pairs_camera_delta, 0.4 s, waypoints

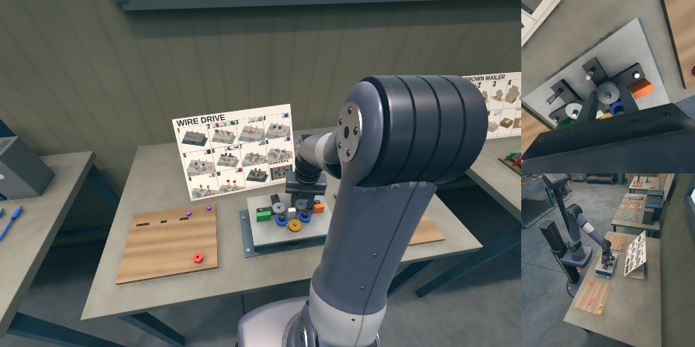R 128 95 707, 0 70 72, 100 6 -7, 39. Base. Head -10 46. Camera 677, 0 -70 -72

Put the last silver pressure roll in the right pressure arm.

position x=+0 y=+2 z=+2 rotation rx=+0.1 ry=+0.0 rz=+0.0 grip=+14 | base forward=+0 left=+0 turn_left=+0.0
